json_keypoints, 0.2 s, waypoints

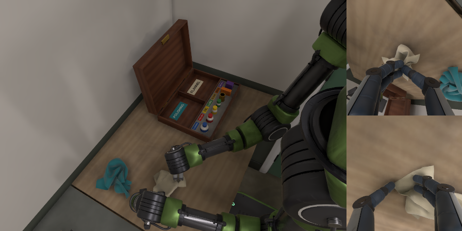R 421 64 19, 0 1 -100, -47 88 1, 37, tips 0 -28 145, 12 26 146, -12 27 147. L 429 224 78, 0 -50 -87, 86 44 -25, 0, tips 0 3 144, 12 -9 146, -12 -10 145. Base. Camera 190 446 983, 33 -52 -79, -87 -50 -3
{"right": {"points": [421.5, 62.8, 139.1, 434.6, 38.3, 18.9, 407.7, 88.9, 19.3], "thumb": [0.0, -28.0, 145.3], "index": [11.5, 26.1, 146.1], "middle": [-11.5, 26.7, 146.5]}, "left": {"points": [428.8, 283.2, 182.7, 437.9, 228.2, 76.0, 420.7, 219.3, 80.9], "thumb": [0.0, 2.5, 144.5], "index": [11.5, -9.1, 146.5], "middle": [-11.5, -9.9, 145.2]}, "base": [0.0, 0.0, 0.000]}

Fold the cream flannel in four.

{"right": {"points": [421.8, 62.4, 136.1, 434.9, 37.5, 15.9, 407.8, 88.5, 16.3], "thumb": [0.0, -28.1, 145.4], "index": [11.5, 26.4, 146.2], "middle": [-11.5, 27.3, 147.1]}, "left": {"points": [428.9, 283.3, 182.7, 438.0, 228.2, 76.0, 420.8, 219.4, 80.9], "thumb": [0.0, -2.2, 142.0], "index": [11.5, -3.4, 144.3], "middle": [-11.5, -8.1, 144.8]}, "base": [0.0, -0.1, 0.000]}
